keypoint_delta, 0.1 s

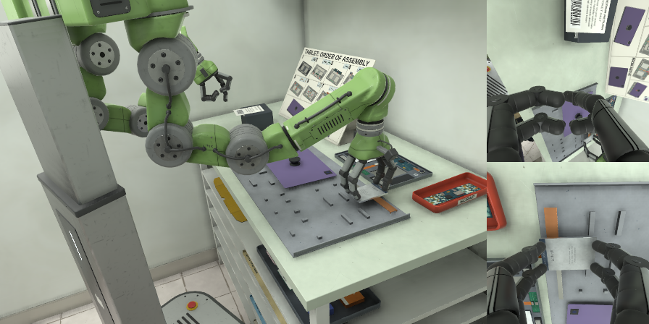R 252 493 767, -1 100 -1, -94 -1 -33, 63, tips 19 -38 147, 18 41 147, -18 41 147, -18 -40 147. L -113 362 1244, 49 87 -1, 86 -48 19, 0, tips 0 0 147, 18 -11 108, -18 -11 108, -18 11 109. Base. Camera 540, -6 45 89, 99 12 0

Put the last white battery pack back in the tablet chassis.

R518500525487499497515500507t500518496i500470493m500470493r500529493 L500500500t500500500i500500500m500500500r500500500 B500500500
